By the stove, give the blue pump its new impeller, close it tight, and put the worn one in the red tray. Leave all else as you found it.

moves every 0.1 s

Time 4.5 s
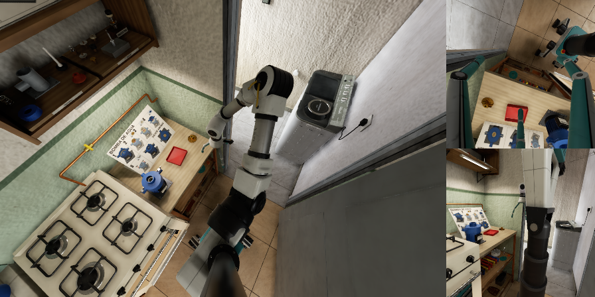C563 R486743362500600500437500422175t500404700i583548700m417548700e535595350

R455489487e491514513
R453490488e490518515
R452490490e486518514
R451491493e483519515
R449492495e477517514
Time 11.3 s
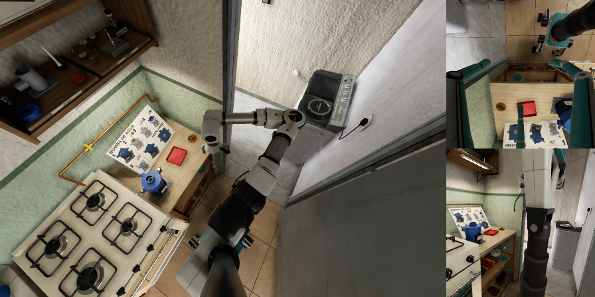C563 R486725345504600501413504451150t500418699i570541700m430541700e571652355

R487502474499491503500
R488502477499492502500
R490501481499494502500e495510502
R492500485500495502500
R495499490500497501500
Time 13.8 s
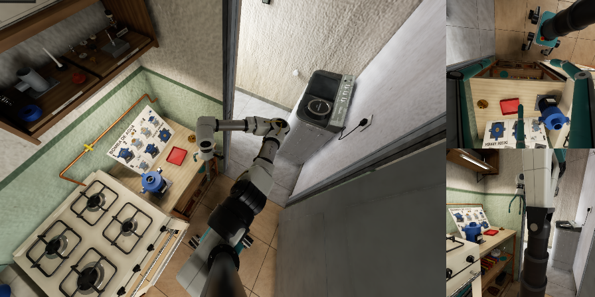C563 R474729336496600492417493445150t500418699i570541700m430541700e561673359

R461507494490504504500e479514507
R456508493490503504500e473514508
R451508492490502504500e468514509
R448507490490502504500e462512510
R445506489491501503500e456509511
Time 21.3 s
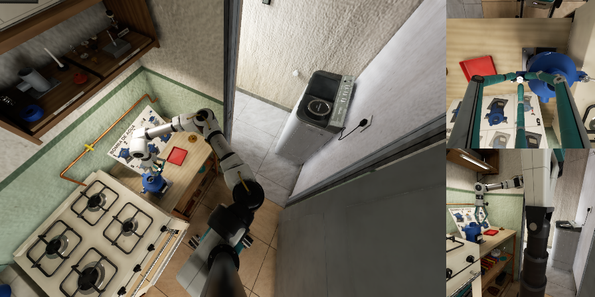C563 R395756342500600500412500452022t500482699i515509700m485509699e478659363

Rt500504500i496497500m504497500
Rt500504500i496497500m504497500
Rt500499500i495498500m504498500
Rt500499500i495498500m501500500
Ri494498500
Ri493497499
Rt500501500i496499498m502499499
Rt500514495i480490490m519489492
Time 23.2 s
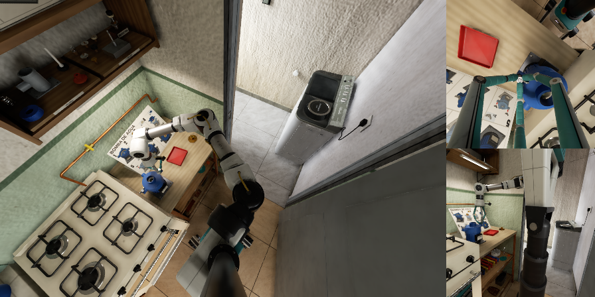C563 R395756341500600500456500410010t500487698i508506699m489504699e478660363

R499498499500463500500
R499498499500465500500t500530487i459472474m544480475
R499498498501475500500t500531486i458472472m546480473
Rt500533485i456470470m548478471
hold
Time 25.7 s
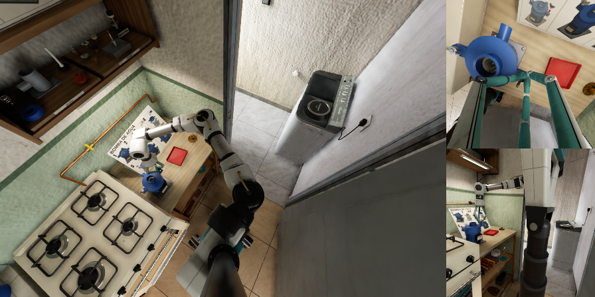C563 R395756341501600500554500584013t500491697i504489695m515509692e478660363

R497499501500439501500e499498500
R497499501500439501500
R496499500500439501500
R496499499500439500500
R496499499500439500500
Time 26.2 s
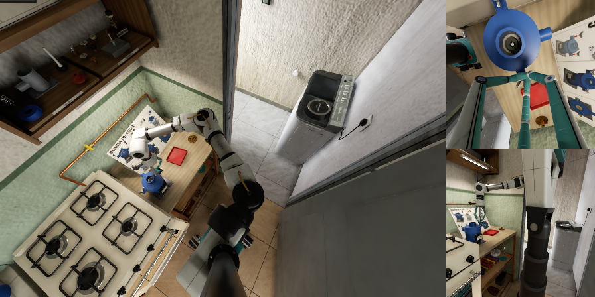C563 R395756341500600500470500595013t500491697i504488695m515508692e477659363

R495499498500439500500
R495499497499442500500
R495499496499459500500
R496499495499477500500
R496499495
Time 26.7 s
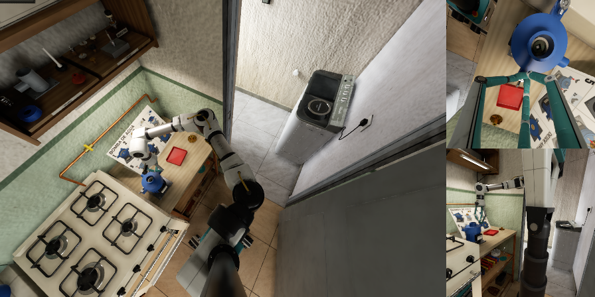C563 R395756341500600500416500554013t500490697i504488695m515508692e477660362

hold
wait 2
Rt500529487i466487480m520480484
Rt500513495i486498494m502491496
Rt500493501i511512503m479505505
Rt500486503i520517505m469511507
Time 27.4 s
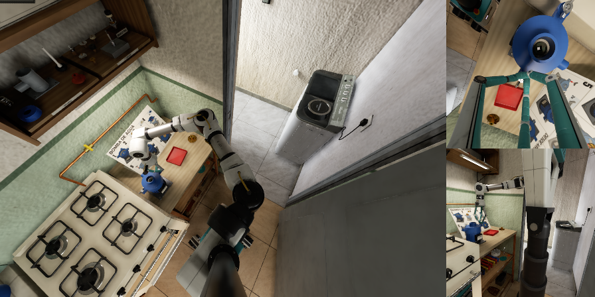C563 R394755340500600500414500551012t500487697i508491695m508510693e477660362

Rm465511508
Ri513515503m470508505
Ri502514501m488495501
Ri498507500m500493500
Ri496501500
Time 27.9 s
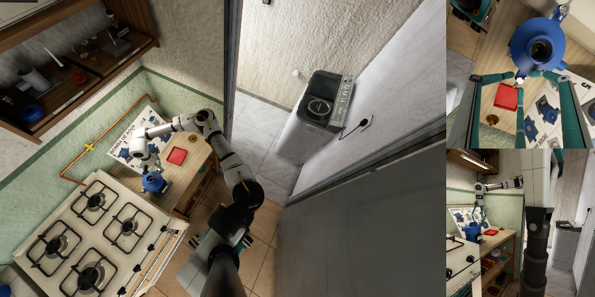C563 R395756341500600500414500552038t500477700i522514700m477513700e478660363

Rm504498500
hold
hold
R500493498501502500500t500501500i499499500m502499500
R500487498501504500500
R500482498500506500500
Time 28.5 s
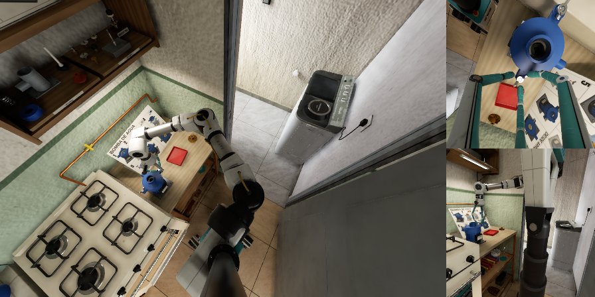C563 R395754341500600500416500554033t500477700i521512700m481511700e478659363

R500481499500509500500
R500486499500526500500i498498499
R500492499500545500500e502494501
R500497499500560500500i500500499
R500498499500567500500i500501500
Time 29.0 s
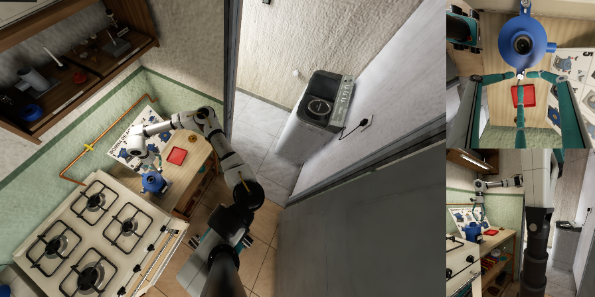C563 R395749341500600500454500589032t500477700i519511699m481511700e478656363

R501498499500569500500
R501499498500569500500
R501499498500569500500
R500499498500569500500
R500498498500569500500e500498500
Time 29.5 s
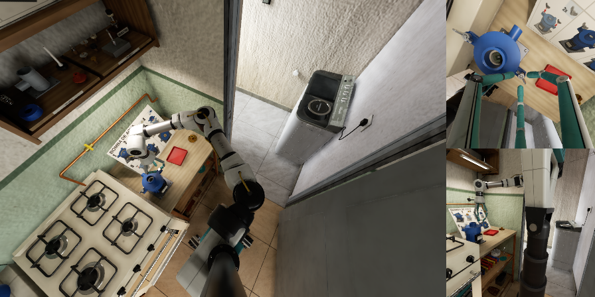C563 R395749341500600499549500587032t500477700i519512699m481511700e479656363

R500499499501569500500
R500498499501569500500
R500499498500570500500
R500499498500570500500
R500499498500569500500
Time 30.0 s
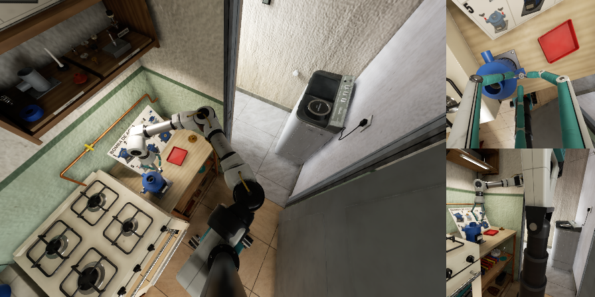C563 R394750341500600500600500506032t500477700i519512699m481511700e478656363

R500499499500569500500e499498500
R500499499500569500500
R501498499500569500500
R501498498500569500500
R501498498500569500500
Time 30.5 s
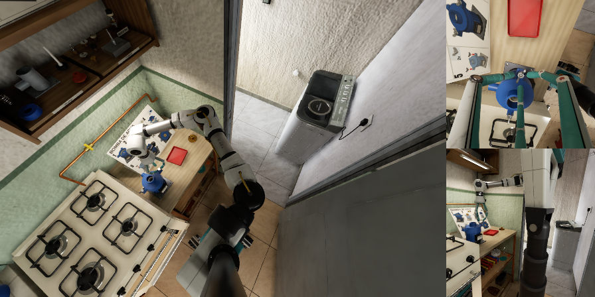C563 R394749341499600500560500420032t500477700i519512699m481511700e478654363

R500499498500570500500
R500499498500570500500e500498500
R500499499500566500500
R500499499500551500500
R500500499500533499500
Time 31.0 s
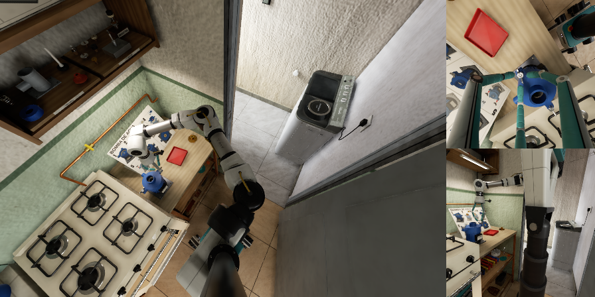C563 R394750342499600500475500403032t500477700i519512699m481511700e478654363

R500504499
R500509498500507500500
R500514498
R500516498
R500511498
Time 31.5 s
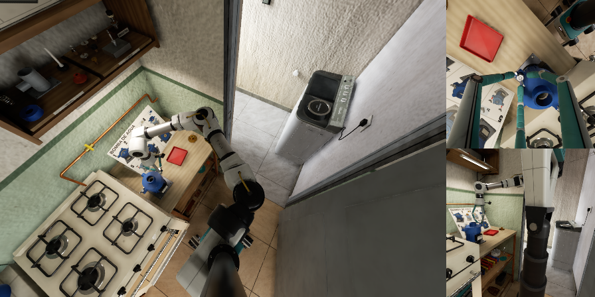C563 R394755342500600500466500406032t500477700i519512699m481511700e478657363

hold
hold
hold
Rt500504500i498498500m503498500
Rt500506500i496497500m505497500
Rt500506500m505497500
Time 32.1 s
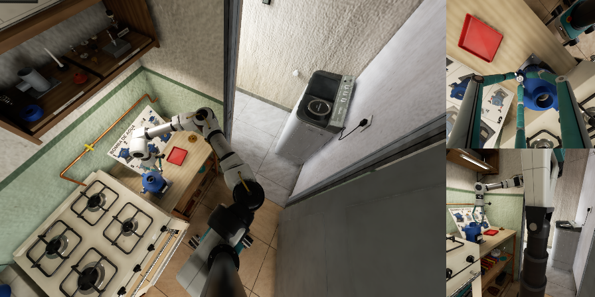C563 R394756341499600500466500406026t500481700i517510699m483509700e478657363

Rt500506500i496498500m505497500
Rt500506500i496498500m505497500
R500499498t500501499i496498500m506497499
Ri496498500m506497499
Ri496498500m506498499
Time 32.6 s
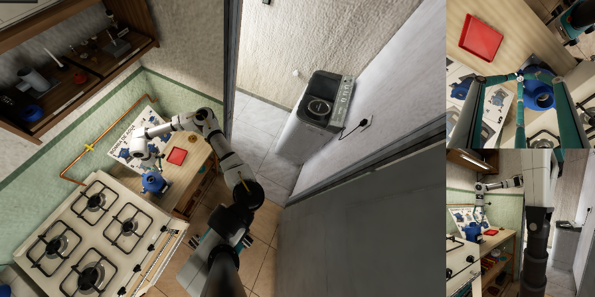C563 R394756341499600500466500406015t500484700i512507700m489505700e477657362

Ri500499500m506498500
Ri501500500
Rt500503499i495498498m506498498
Rt500508498i488494496m511495495
Rt500513496i483491494m517492492
R501499498500489500500t500511496i486492495m515493493
R501499499500471500500t500508497i490493496m513495495
R501499499500454500500t500509497i489492495
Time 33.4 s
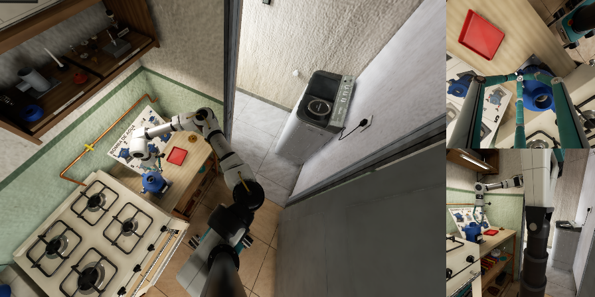C563 R394756341499600500477500403012t500485699i510506699m490503700e478658362

R501499499500444500500t500509497i488491495m516495494
R501499499501440500500t500507498i490491496m514497495
R501499499501439500500e500500500
R501499499501439500500
R501499499500439500500i490490495
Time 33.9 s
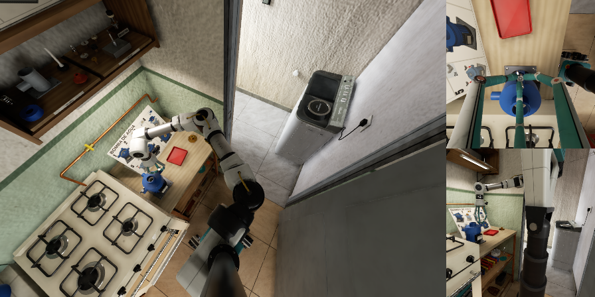C563 R394756341500600500556500417012t500486699i510507700m490502700e478658363

R500499500500439500500t500508498i489488495m516497494
R500499500500439500500t500509497i487487494m518496493
R500499500500439500500t500510497i486486493m519495492
R499499500500439500500
R499499500500439501500e499499500
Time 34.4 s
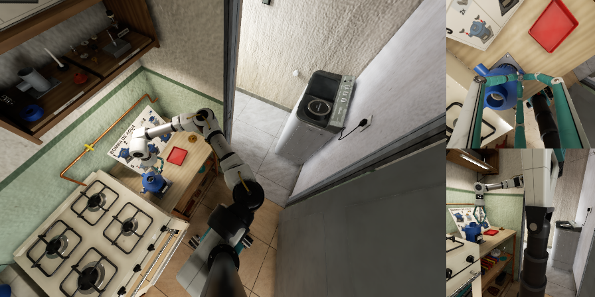C563 R395756341501600499600499490011t500487698i511507700m491503699e477659363

R499498500500439501500m519495493
R499498499500439501500
R498498499500439501500
R498499499500439501500
R498499498500439501500
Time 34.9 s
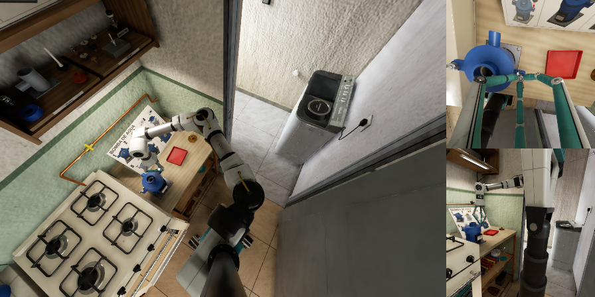C563 R395755341501600500571500570011t500487698i510507700m490503700e477658363

R498498498500439500500i487485492m520496492
R498498498500439500500
R497498497500439500500
R498498497500439501500
R498498497500439501500e499499500
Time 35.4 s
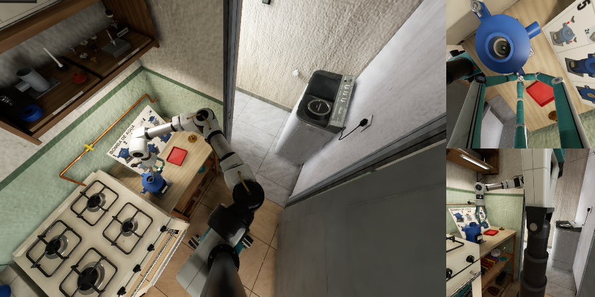C563 R395755341501600500493500600011t500487698i511507699m491504699e477659362

R498498496500439501500
R498498496500439500500
R498497495500439500500
R498497495500439500500
R499497495499439500500t500509497i486485493m520497492
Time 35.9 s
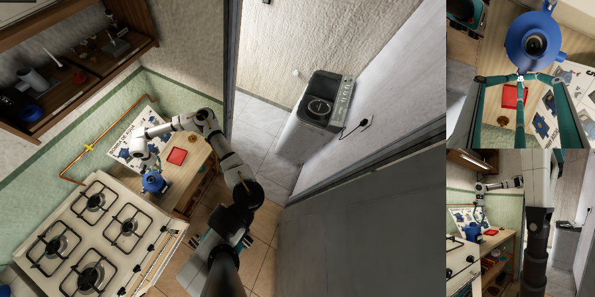C563 R395755342500600501419500559011t500487698i511507699m491504699e477658362

R499498495499449500500
R499498495499468500500
R500498495500485500500
hold
hold
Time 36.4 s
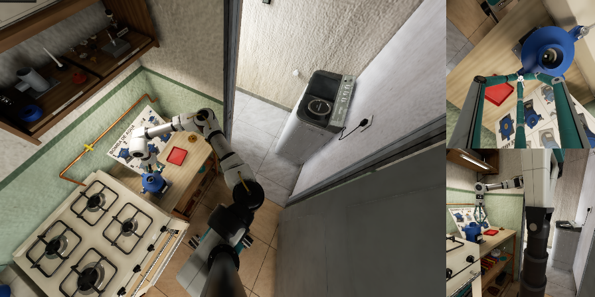C563 R395755342500600501401500517011t500487698i511506699m491504699e478659362

hold
R500496495
R500495495
R500494495
R500493495
hold
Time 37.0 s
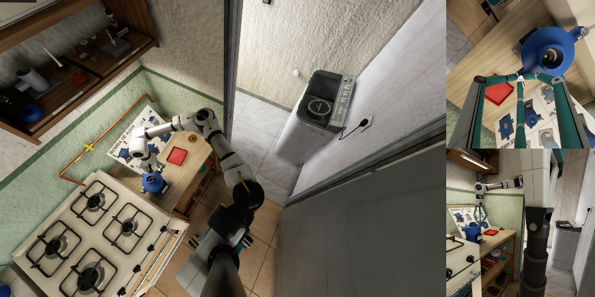C563 R395755341500600501401500516011t500487698i511506699m491504699e478659362

hold
Rt500504499i493493497m510498497
Rt500499500i499500500m500499500
Ri501500500m499500500
Rt500499500i502501500m500501499
Rt500498500i503501500m501502499
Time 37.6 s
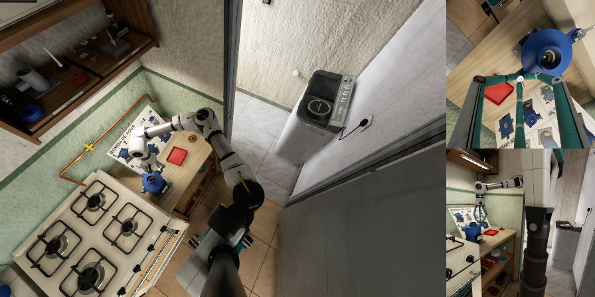C563 R395754341500600501401500516015t500485699i512507699m487505700e478658363

Rt500497500i503502500m500502499
Rt500491500i506503500m493507499
Ri505503500m492508499
Rt500496501m493508500
Rt500501501m497504500
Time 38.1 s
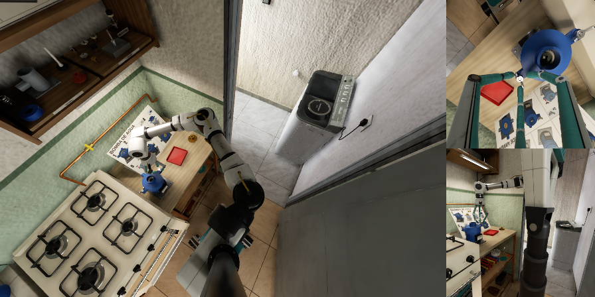C563 R395754341500600500401500517034t500476699i519511699m479512699e478658363

Rm501500500
Rm502498500
hold
hold
R501494499500502500500
R501490499500504500500
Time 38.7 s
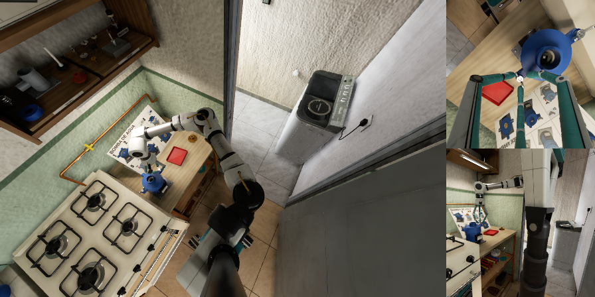C563 R395754341500600500401500517032t500478700i519511699m480512699e478658363

R501486499500505500500
R501487499500509500500
R500490499500526500500e502493501
R500494499500546500500
R500497498500561500500
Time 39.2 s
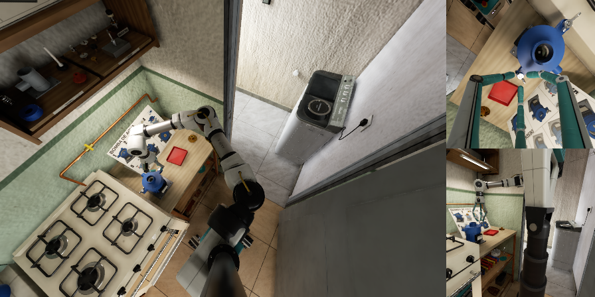C563 R395749342500600500409500542032t500478700i519511699m480511699e479655363

R500498498500567500500
R500499498500569500500
R500499498500569500500
R500499498500569500500e500499500
R500499499500569500500
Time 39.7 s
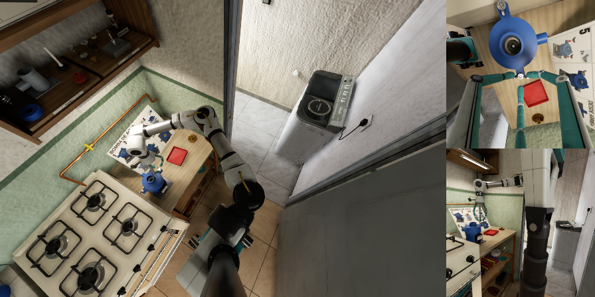C563 R395749341500600500484500599032t500478700i519511699m480511699e478655363

R500499499500570500500
R500499499500570500500
R501499499500570500500
R501498499500570500500e499498500
R501499499500569500500
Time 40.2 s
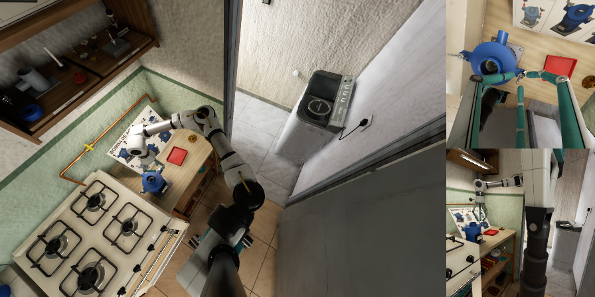C563 R395749341500600499575500567032t500478700i519511699m480511699e479655363

R500498499500569500500
R500499498500569500500
R500498499500570499500
R500498499500570499500
R500498499500570499500
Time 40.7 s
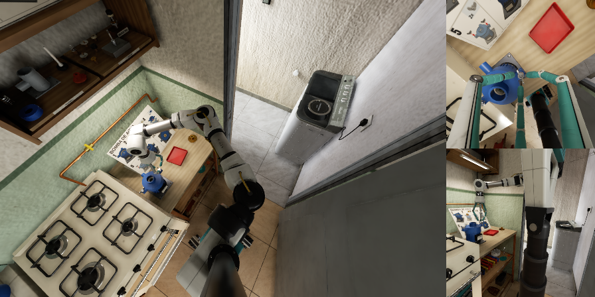C563 R394749341500600499596500474032t500478700i519511699m480511699e478654363

R500499498501570500500e500496500
R500499498501569500500
R500499498501569500500
R500499498500569500500
R501499498500570500500
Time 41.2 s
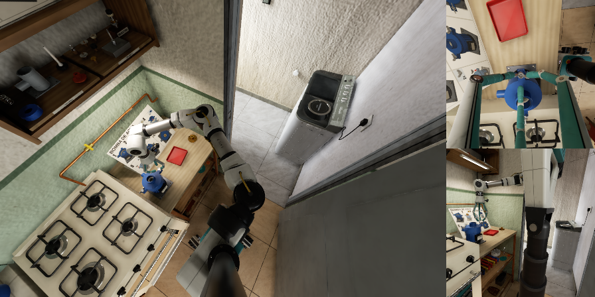C563 R394749342500600500531500405032t500478700i519511699m480511699e478653363

R501499499500570500500e500497501
R501499499500570500500
R500499498500567500500
R500499498500551500500
R500500498500533500500
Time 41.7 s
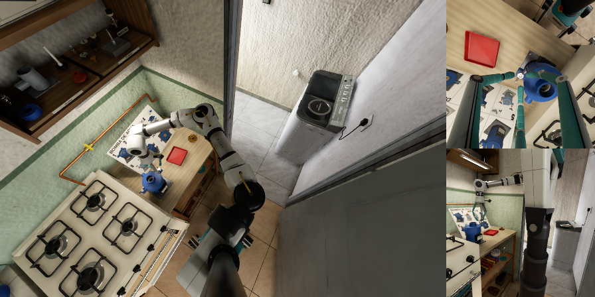C563 R395749342500600500440500420032t500478700i519511699m480511699e478651363

R500505498500516500500
R500510498
R501514499
R501515499
R501511499
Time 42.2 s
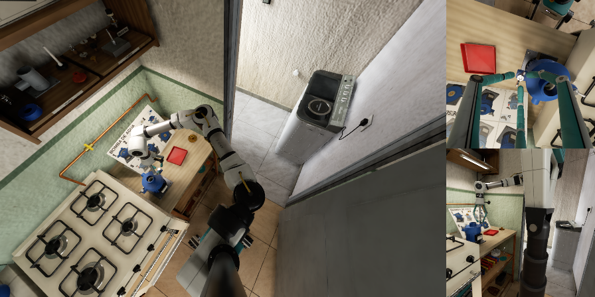C563 R395753342500600500430500429032t500478700i519511699m480511699e478653363

hold
hold
hold
hold
Rt500506500i496498500m504498500
hold
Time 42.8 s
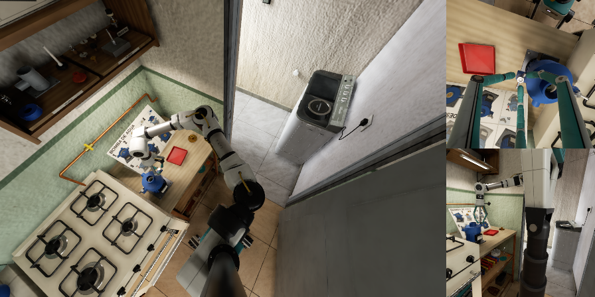C563 R395755342500600500430500429027t500481700i517510699m482510699e477654363

Rt500506500i496498500m504498500
Rt500506500i496498500m504498500
Rt500506500i496498500m504498500
Rt500506500i496497500m504498500
Rt500500499i500499500m504497500
hold
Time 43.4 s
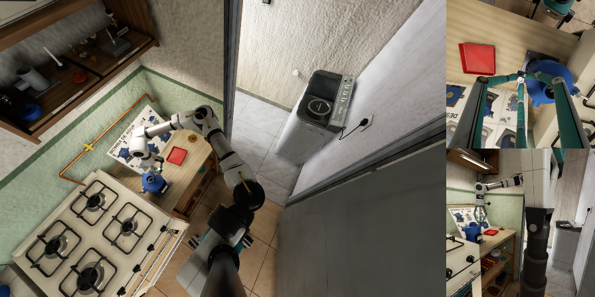C563 R395754342500600500430500429016t500487700i513508700m488508700e477654363

Rm504497500
Rt500506499i495497499m503498499
Rt500511497i489494496m509494496
Rt500515495i484491493m514491493
Rt500512496i488491495m513492494
Rt500509497i491493496m510493496
R500498498500497500500
R499498498500482500500
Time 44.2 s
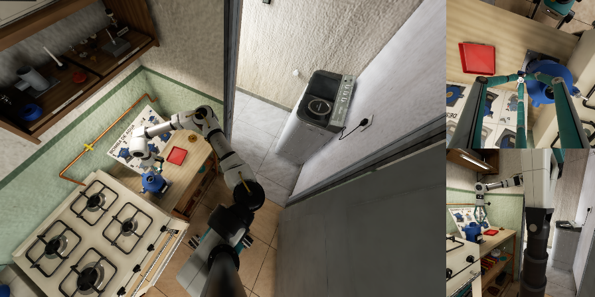C563 R395755342500600500431500427012t500488699i511507699m489507699e477654363

R499498498500463500500
R499498498500449500500
R500498498500443500500i492492497e500500500
R500498498500442500500t500511496i491490496m512494495
R500497498500441500500t500510497i492491496m511495496
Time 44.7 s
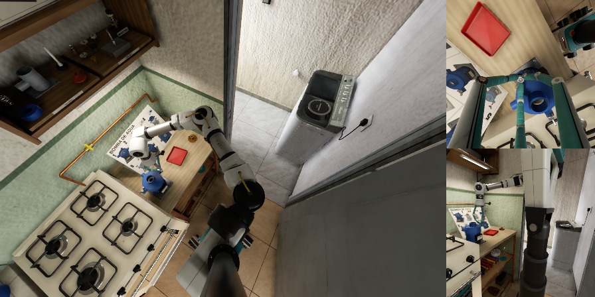C563 R395755342500600500496500400012t500488699i511507699m489506699e477655362

R500498498500441500500
R500498498500441501500
R500498498500441501500
R500498498500441500500
R500498498500441500500
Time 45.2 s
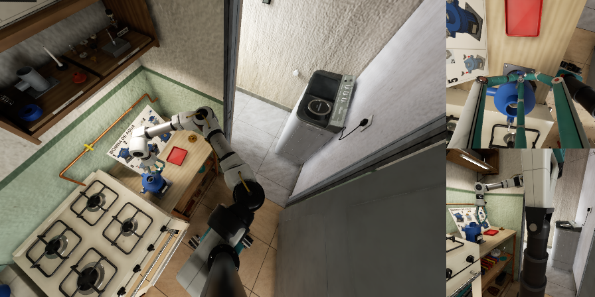C563 R394755341500600499572500431012t500488699i511507699m489507699e477656362

R500498498500441500500e500500500
R500497498500441500500
R500497498500441500500i492490496m510494496
R500497498500441500500
R500497498500441501500i491489496m511493496
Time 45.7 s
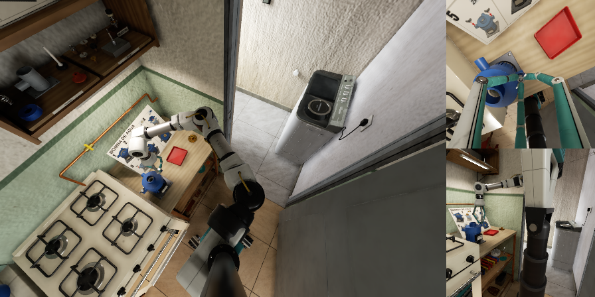C563 R395755341501600499600499508012t500488699i511507699m490507699e477656362

R500497498500441501500t500511496i489489495m512492495
R500497498500441501500t500512496i487488494m514491494
R500497498500441500500t500513496i487487494e500499500
R500497498500441500500
R500497498500441500500
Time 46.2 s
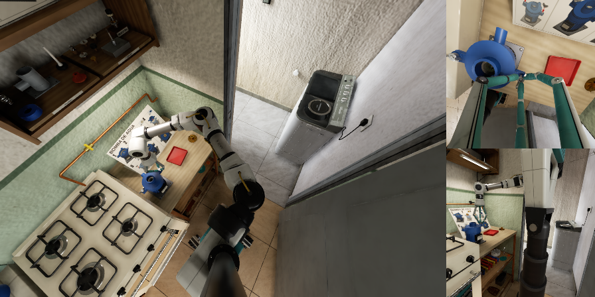C563 R395754341501600499560500580012t500489699i511507699m489507699e477656362

R500497498500441500500
R500497498500441501500
R500498498500441501500
R500497498500441500500
R500497498500441500500
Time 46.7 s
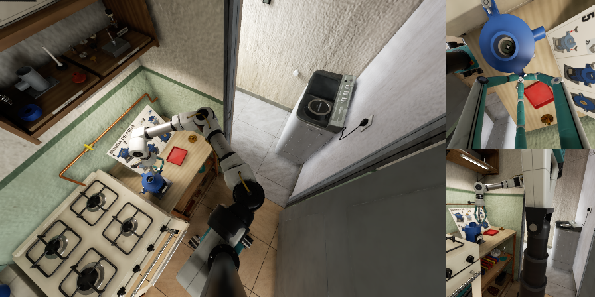C563 R395754341500600500480500598012t500488700i511507699m489506699e478657362

R499497498500441500500e500499500
R499497498500441500500
R500497498500441500500
R500497498500441500500
R500497498500441500500i489487494m515492493
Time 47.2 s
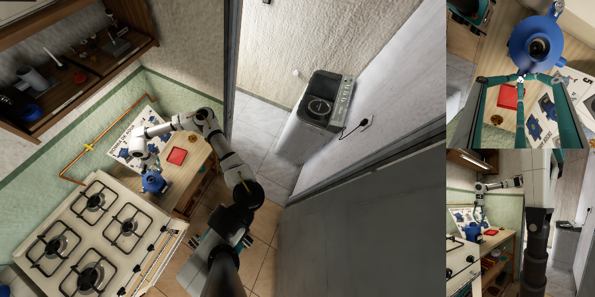C563 R395754341500600500413500550012t500488700i510506699m489506699e478657362

R500496498500444500500
R500496498500460500500
R500496498500478500500
hold
R500497498
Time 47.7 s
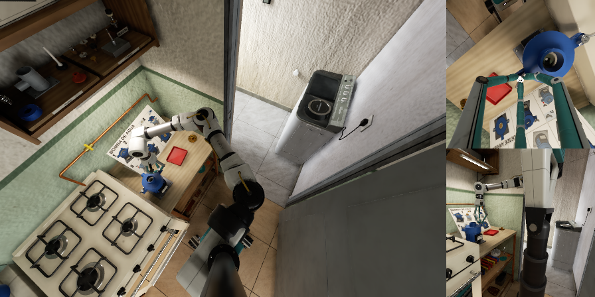C563 R395754341500600500400500509012t500488700i511506699m489506699e478658362

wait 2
Rt500507497i494494497m507496497
Rt500501500i500501500m500500501
Rt500499500i501501500m499501500
Rt500499500i502501500m499501500
Rt500499499m499501499
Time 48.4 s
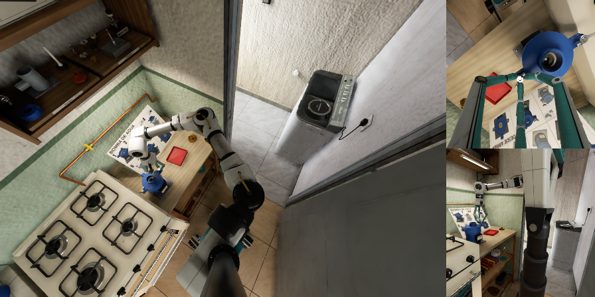C563 R395754341500600500400500508016t500485700i512507699m487507699e478658363

Rt500498500i503501500m498501500
Rt500491500i507504500m493504500
Rt500492500
Rt500496499
hold
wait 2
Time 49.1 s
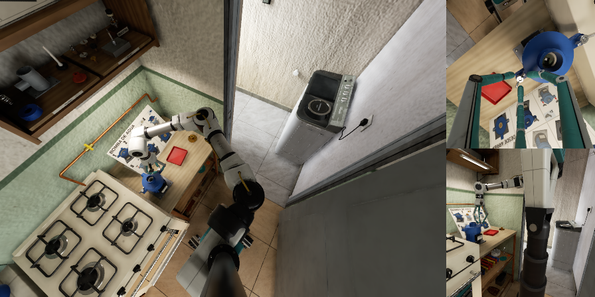C563 R395754342500600500400500509032t500478699i520511700m480511699e478658363

R500494499500502501500
R501489500500503501500
R501485500500505500500
R501484499501509500500
R500488499501526500500e499492500
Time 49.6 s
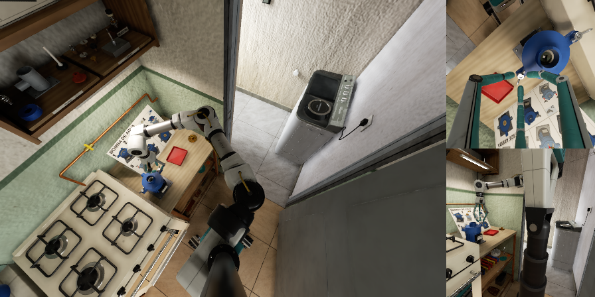C563 R395750342500600500401500516032t500478699i520511700m480511699e479656363

R499493498500545500500
R500497498500560500500
R500499499500566500500
R500499499500568500500
R500499499500568500500e500499500
